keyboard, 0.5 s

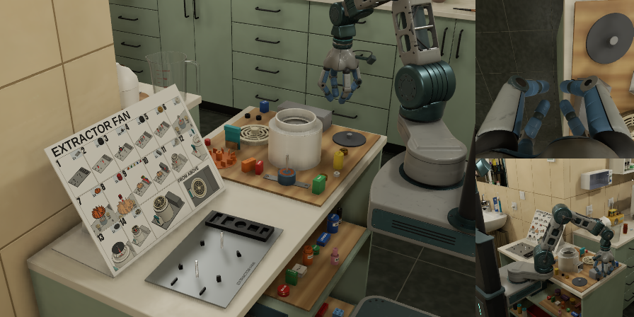R 310 707 1723, 0 100 0, -98 0 -21, 33, tips 0 -26 158, 26 0 158, 0 26 158, -26 0 157. Base. Camera 797, -1 47 88, 100 1 0

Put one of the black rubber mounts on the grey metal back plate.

> d1 f47 w1 e1
